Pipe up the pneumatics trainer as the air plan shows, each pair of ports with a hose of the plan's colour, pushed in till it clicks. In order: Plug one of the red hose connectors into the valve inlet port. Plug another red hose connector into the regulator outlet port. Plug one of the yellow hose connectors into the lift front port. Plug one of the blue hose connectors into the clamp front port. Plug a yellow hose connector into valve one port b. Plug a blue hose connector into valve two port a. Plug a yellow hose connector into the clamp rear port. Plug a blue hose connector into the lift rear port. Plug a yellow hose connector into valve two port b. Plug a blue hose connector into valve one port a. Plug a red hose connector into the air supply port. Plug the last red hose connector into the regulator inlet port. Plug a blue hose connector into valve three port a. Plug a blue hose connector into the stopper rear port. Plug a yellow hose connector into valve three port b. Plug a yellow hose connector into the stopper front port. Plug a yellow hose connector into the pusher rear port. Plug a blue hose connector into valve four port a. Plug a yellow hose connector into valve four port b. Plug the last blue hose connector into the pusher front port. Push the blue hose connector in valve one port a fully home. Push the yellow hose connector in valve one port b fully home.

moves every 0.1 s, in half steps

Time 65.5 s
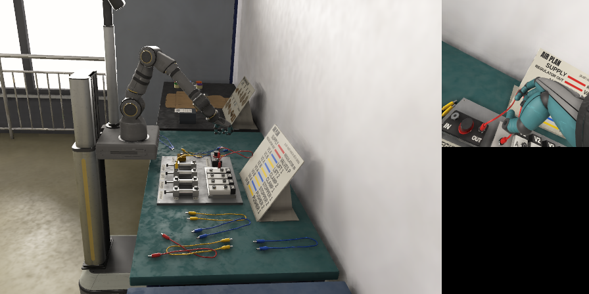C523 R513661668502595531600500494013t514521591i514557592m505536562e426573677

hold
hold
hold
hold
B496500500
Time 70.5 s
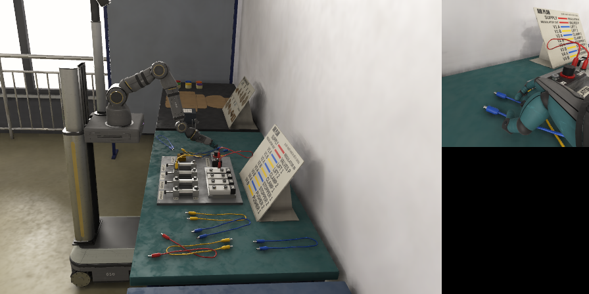C523 R502700727551567554572500431013t514521591i514557592m505536562e428600734

hold
hold
R515508515500502500500
R528516529498504501500
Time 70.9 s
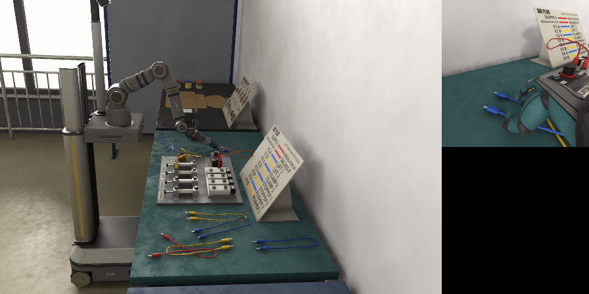C523 R503701728552567554572500430013t514521591i514557592m505536562e428601734

R538522544
R539524546498504501500
R534524540500504500500
R525526528
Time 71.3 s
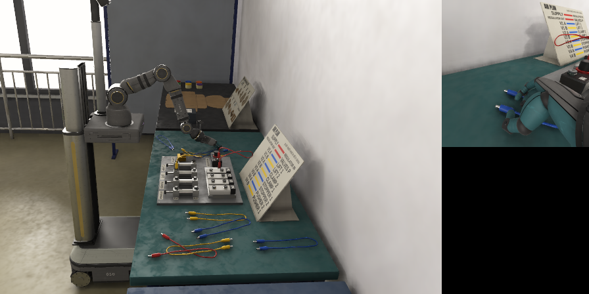C523 R509704735552567552570500429013t514521591i514557592m505536562e430605739

R517528519
R509530511
R504522505
hold
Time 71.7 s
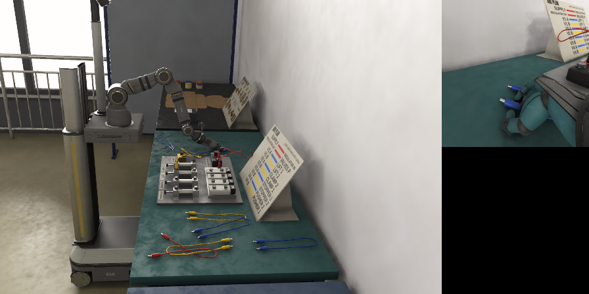C523 R510708737553567552570500429013t514521591i514557592m505536562e431609740

Rm500500501
hold
hold
Rt500505500i500495500
